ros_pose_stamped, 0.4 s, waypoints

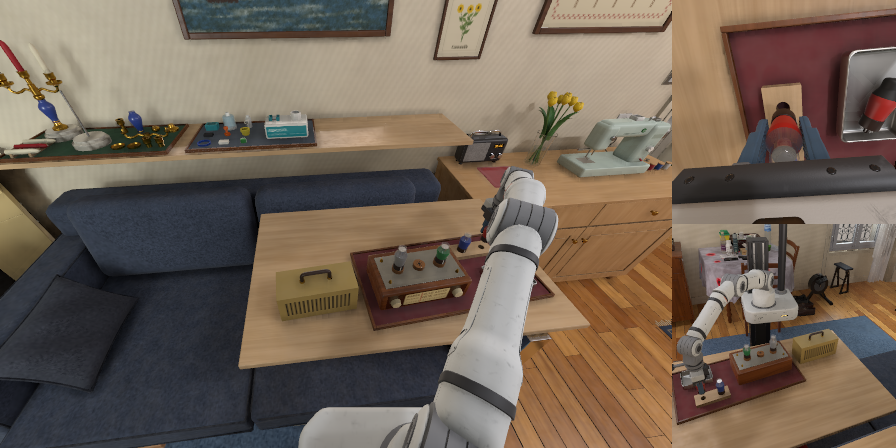R 694 -388 93, 0 0 -100, -98 -19 0, 35. Base. Head 0 41. Camera 8 150 745, 75 0 -66, 0 -100 0
pose: {position: {x: 0.6944, y: -0.3881, z: 0.0931}, orientation: {x: -0.771, y: 0.637, z: 0.000, w: 0.002}}
gripper: {position: 0.0354}
base: {forward: 0.0000, left: 0.0000, turn_left: 0.000}
head: {pan: 0.000, tilt: 0.722}

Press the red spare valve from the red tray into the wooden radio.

pose: {position: {x: 0.6949, y: -0.3875, z: 0.0953}, orientation: {x: -0.771, y: 0.637, z: 0.000, w: 0.002}}
gripper: {position: 0.0294}
